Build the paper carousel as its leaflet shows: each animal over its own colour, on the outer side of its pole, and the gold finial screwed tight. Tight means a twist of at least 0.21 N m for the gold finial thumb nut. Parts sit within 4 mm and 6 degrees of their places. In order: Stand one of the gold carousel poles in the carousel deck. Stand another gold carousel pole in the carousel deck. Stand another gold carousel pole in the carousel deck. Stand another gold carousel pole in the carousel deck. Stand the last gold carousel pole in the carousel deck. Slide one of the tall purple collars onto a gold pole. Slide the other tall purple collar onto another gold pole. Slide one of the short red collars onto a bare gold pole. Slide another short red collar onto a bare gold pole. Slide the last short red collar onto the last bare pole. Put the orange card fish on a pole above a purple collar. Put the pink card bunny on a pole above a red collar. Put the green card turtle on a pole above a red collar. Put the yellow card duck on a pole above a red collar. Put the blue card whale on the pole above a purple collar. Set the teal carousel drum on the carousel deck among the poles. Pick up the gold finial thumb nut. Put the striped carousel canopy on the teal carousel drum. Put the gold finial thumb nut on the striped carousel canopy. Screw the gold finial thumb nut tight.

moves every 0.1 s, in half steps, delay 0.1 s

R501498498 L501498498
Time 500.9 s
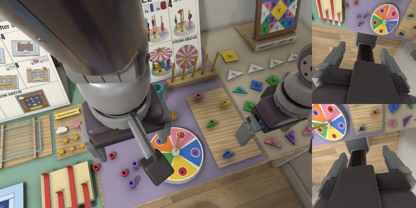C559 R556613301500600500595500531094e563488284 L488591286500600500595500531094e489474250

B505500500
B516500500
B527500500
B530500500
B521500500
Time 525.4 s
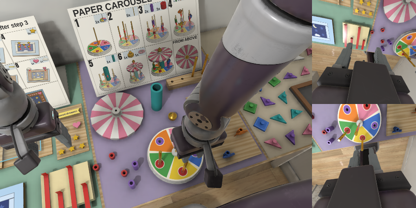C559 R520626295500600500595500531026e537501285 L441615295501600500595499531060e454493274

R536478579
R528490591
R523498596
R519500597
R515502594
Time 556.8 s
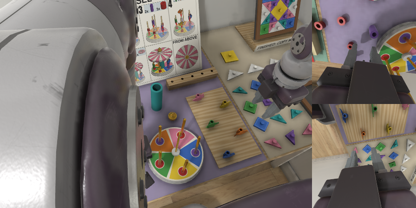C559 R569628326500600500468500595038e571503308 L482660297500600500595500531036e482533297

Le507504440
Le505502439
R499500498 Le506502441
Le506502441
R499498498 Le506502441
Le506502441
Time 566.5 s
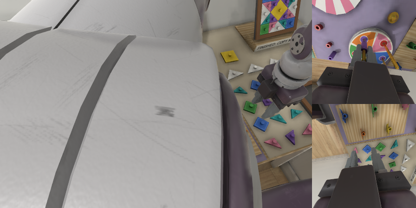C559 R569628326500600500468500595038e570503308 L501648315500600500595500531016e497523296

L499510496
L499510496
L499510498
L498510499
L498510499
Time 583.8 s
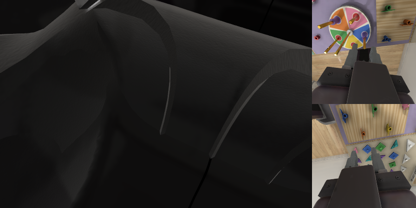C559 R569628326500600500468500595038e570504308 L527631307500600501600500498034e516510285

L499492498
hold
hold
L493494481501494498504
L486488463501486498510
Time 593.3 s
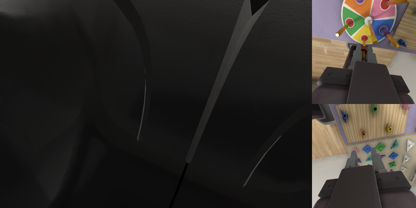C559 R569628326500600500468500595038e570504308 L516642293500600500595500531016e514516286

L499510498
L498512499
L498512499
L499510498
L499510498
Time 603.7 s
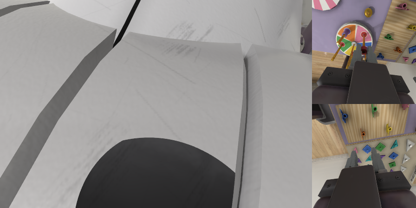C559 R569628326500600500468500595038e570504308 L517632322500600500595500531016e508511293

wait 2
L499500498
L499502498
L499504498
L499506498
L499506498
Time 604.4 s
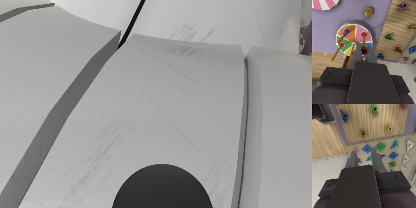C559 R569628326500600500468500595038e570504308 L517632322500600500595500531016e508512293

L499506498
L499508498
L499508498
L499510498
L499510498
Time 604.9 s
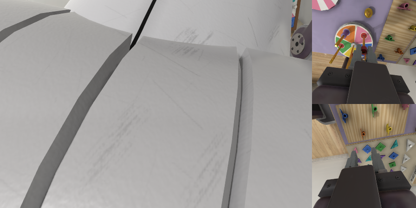C559 R569628326500600500468500595038e570504308 L517635322500600500595500531016e508514294

L499510498
L499510498
L499510498
L499510498
L499510498
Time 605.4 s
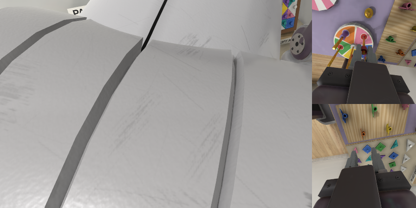C559 R569628326500600500468500595038e570504308 L517638322500600500595500531016e508517295

L499510496
L499510496
L499510498
L499510498
L499508498
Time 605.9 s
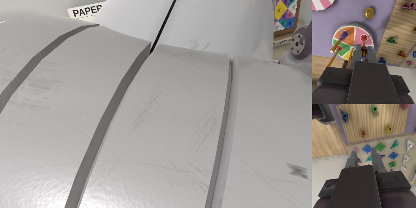C559 R569628326500600500468500595038e570504308 L517641322500600500595500531016e508519295

L499508498
L499510498
L499512498
L499510498
L499510498
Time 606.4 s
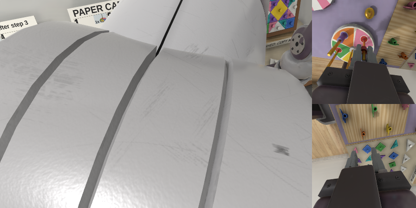C559 R569628326500600500468500595038e570504308 L517645322500600500595500531016e509523296

L499510498
L499510498
L499510498
L499510498
L499510498
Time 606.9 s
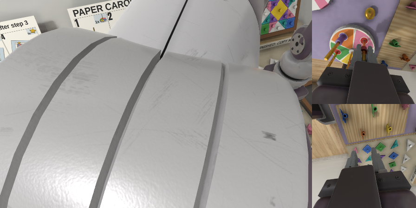C559 R569628326500600500468500595038e570504308 L517648322500600500595500531016e509525297

L499510498
L499510498
L499510498
L499508498
L501508498
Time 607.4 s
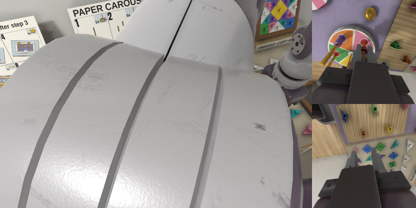C559 R569628326500600500468500595038e570504308 L517651321500600500595500531016e509528297

L501510498
L499510498
L499510498
L499510498
L499506498
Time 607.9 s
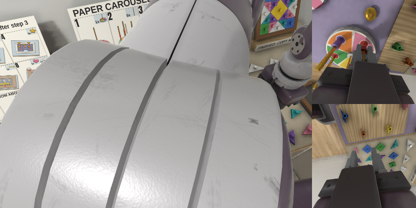C559 R569628326500600500468500595038e570504308 L517653321500600500595500531016e509530298

hold
hold
L499498498500500500518
hold
hold
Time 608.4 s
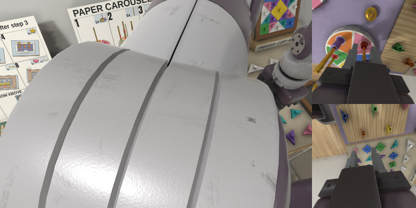C559 R569628326500600500468500595038e570504308 L517654321500600500595500531034e509531298

L501498498
L501488498
L500460500
L498432499
L501420498
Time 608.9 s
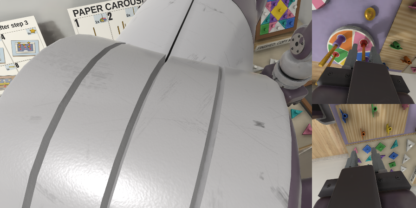C559 R569628326500600500468500595038e570504308 L517647322500600500595500531034e509525297

L501420496
L501420496
L499430496
L499458498
hold
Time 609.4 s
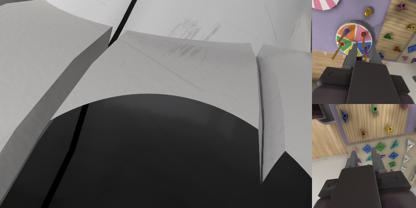C559 R569628326500600500468500595038e571504308 L517629322500600501595500531034e508509292

hold
hold
L487496494500492500500
L474492491500484500503
L457490490500476500500
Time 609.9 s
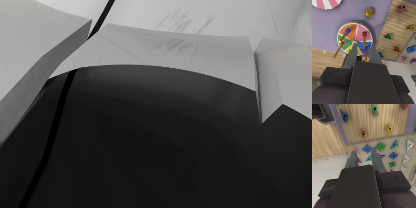C559 R569628326500600500468500595038e570504308 L515629321500600500593500536034e506509291

L446488491500470500505
L441488490500466500500
L441488490500466500500
L444492484500466500500
L449498482500466500500
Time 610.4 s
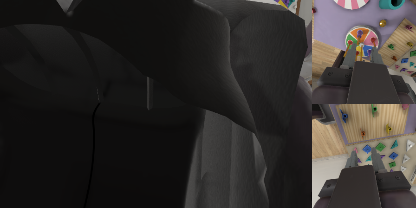C559 R569628326500600500468500595038e571504308 L502626319501600500580499560039e498505291

L452504478499464502500
L454506479499464502500
L454506479500466500500
L454506479500466500500
L456508479499466502500
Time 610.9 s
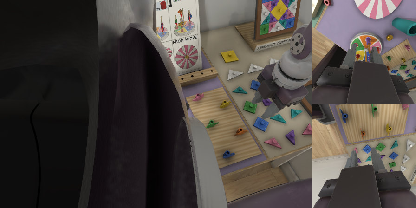C559 R569628326500600500468500595038e571504308 L489628315501600500557499582039e489505291

L458508478499466502500
L458506478500466500500
L455506477500466500500
L454508479500466500500
L456508477499466502500
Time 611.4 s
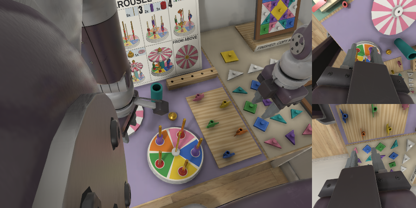C559 R569628326500600500468500595038e571504308 L478630309501600500529500596039e480505291

L456508477501466502500
L454508479502466501500
L454510479500464500500
L456514477500466500500
L455532475499468502500
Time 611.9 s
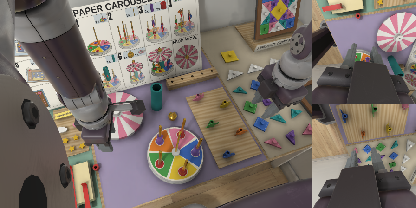C559 R569628326500600500468500595038e571504308 L465633304501600500494500600039e468508289

L456552473499470502500
L456564471500474500500
L458568472500476500500
L469566479502482501500
L482560484502488501500
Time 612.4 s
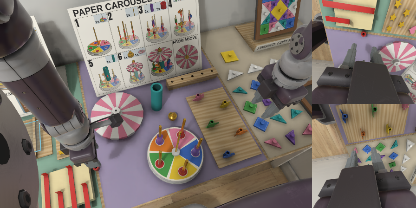C559 R569628326500600500468500595038e571504308 L454650298500600499471501596039e457523291

L492548492
L499534496
L502518499
Le512510472
Le512504470
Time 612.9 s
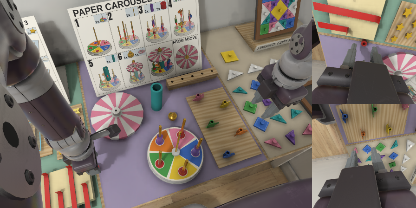C559 R569628326500600500468500595038e571504308 L453658297500600500469500595039e455531292

Le512504470
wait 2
L498504499
L498512499
L501518498
L501524498
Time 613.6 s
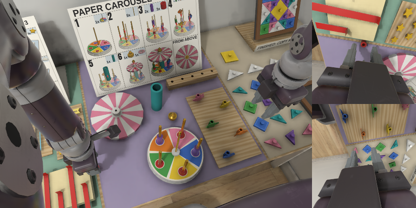C559 R569628326500600500468500595038e570504308 L453659297500600500469500595039e455532292

L501526498
L501524498
L501518498
L500512500
hold
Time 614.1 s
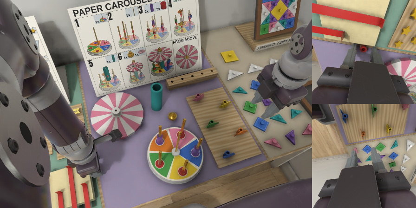C559 R569628326500600500468500595038e570504308 L453666297500600500469500595039e455539293

L501500498
hold
L501498498500500500461
hold
hold
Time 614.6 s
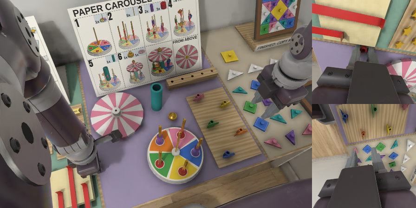C559 R569628326500600500468500595038e571504308 L453666297500600500469500595016e455539293

hold
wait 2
L501482498
L502464499
L504444499
L511432499
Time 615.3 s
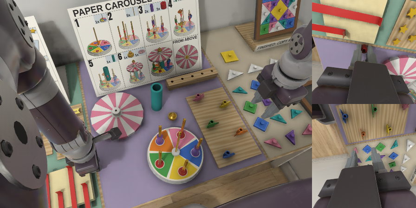C559 R569628326500600500468500595038e570504308 L453661297500600500469500595016e455536292

L528432497500506500500
L545438494500512500500
L557444495498514499500
L563446499498514499500
L563446499499514498500
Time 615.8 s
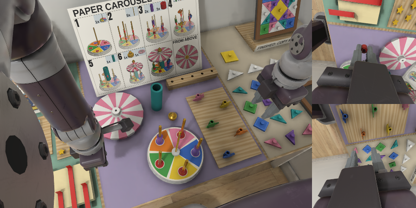C559 R569628326500600500468500595038e570504308 L464643297499600500478500598016e466516292

L561444498501516498500
L561444498500516500500
Re499500502 L561446498500516500500e559452475
L563452499498514499500
L566458500498512499500
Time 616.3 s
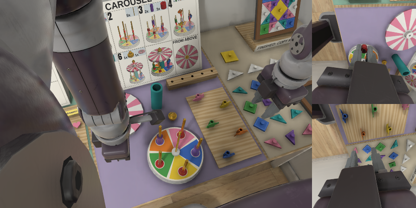C559 R569628326500600500468500595038e570504308 L479631297500600501490499600016e478505288

L574476504
L577494507
L573506508
L561510505
L539518501
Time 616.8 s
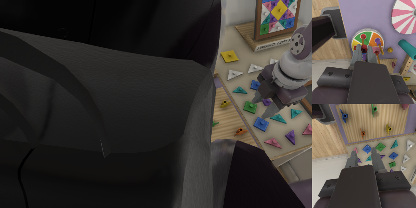C559 R569628326500600500468500595038e570504308 L498628298500600500494500600016e496502286

L518524501
L504518499
hold
hold
hold
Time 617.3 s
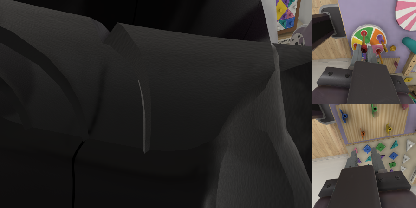C559 R569628326500600500468500595038e570504308 L501631299500600500494500600016e498505287

hold
L501500496
L499500496
L499502496
L499502496
L499504498
L499504498e501504511
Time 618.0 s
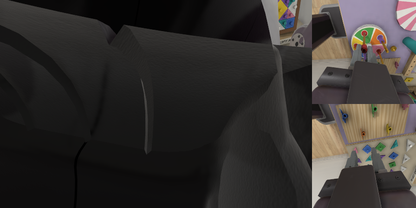C559 R569628326500600500468500595038e570504308 L501632298500600500494500600016e499506288

L499506498
L500508500
L501510498
L501508498
L499508498
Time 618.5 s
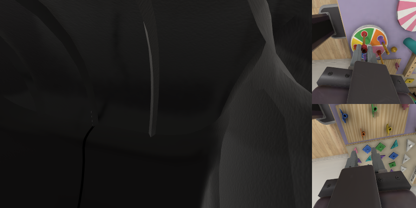C559 R569628326500600500468500595038e570503309 L501634298500600500494500600016e499508289

L499510498
L499510498
L499510498
L499510498
L501510498
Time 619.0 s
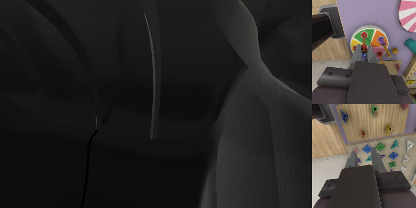C559 R569628326500600500468500595038e570503309 L501637298500600500494500600016e499510290

L501510498
L499510498
L498510499
L500510500
L501510498
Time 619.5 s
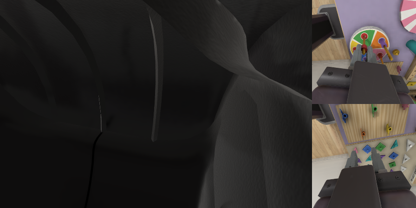C559 R569628326500600500468500595038e570503309 L501640298500600500494500600016e499514291

L499510498
L499510498
L499510498
L501510498
L501510498
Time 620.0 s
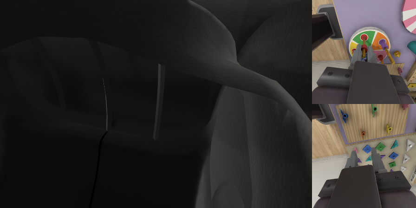C559 R569628326500600500468500595038e570503309 L501644298500600500494500600016e500517292

L499510498
L499512498
L499510498
L499510498
L499510498
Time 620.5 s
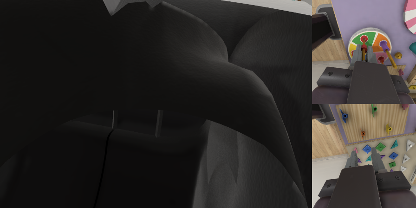C559 R569628326500600500468500595038e570503309 L501647298500600500494500600016e500520293

L499510498
L500510500
L500510500
L499510498
L499510496
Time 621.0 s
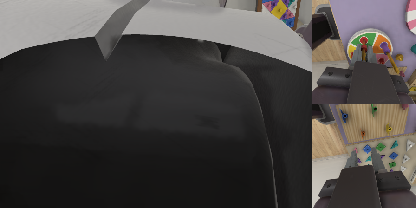C559 R569628326500600500468500595038e570503309 L501650299500600500494500600016e500523294

L499510498
L501510498
L501510498
L499510496
L499510498
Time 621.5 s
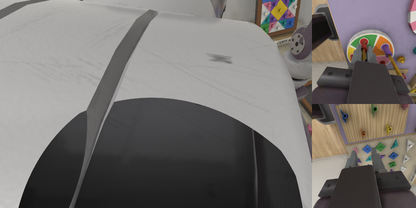C559 R569628326500600500468500595038e570503309 L501653298500600500494500600016e500526294

hold
hold
hold
L499498496500502500518
hold
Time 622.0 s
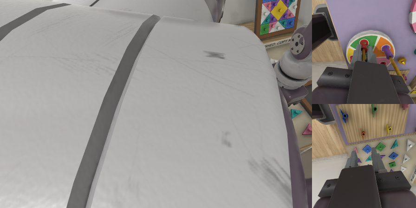C559 R569628326500600500468500595038e570503309 L501654298500600500495500600021e500527295

hold
hold
hold
L500486500
L498468499
L499442498
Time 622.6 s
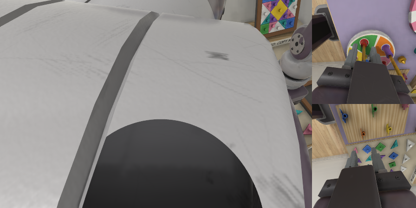C559 R569628326500600500468500595038e570503309 L501651298500600500495500600034e500524294

L501420496
L499410496
L497410497500500500506
L484420498500506500500
L468434502498514499500
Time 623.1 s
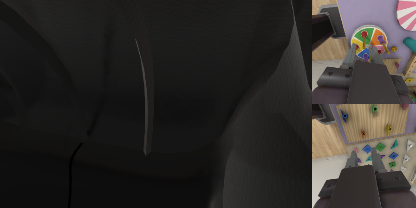C559 R569628326500600500468500595038e570503309 L501631298500600501495499600040e499507288

L448454506498524499500
L431472508498532499506
L424482512500536500500
L424484512499536502500
L434488515499536502500
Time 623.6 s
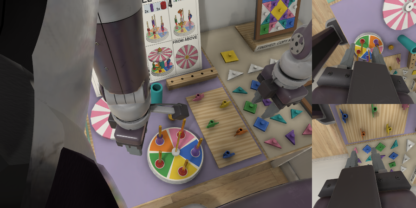C559 R569628326500600500468500595038e570503309 L485622301501600500521500598046e487497283

L443492517499538502505
L449494519499538502500
L448494521500536500503
L449494519500536500500
L450496517502536501503
